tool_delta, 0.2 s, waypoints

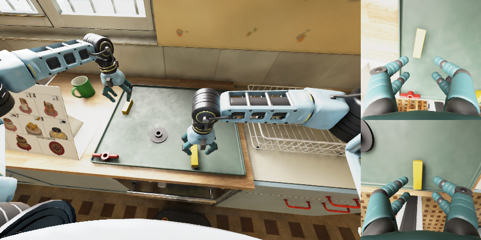R 65 479 228, 2 100 -1, 100 -1 3, 47, tips 19 -32 131, 19 31 131, -19 32 131, -19 -32 131. L -264 456 466, 1 100 -2, 100 -1 6, 48, tips 19 32 131, 19 -32 131, -19 -32 131, -19 32 131. Base. Head 7 53. Camera 1488, 0 81 59, 100 0 0

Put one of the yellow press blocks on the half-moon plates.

R501492507502501506501t500500500i500501500m500500500r500499500 L530493530500503519501i500500500m500500500r500500500 B500500500
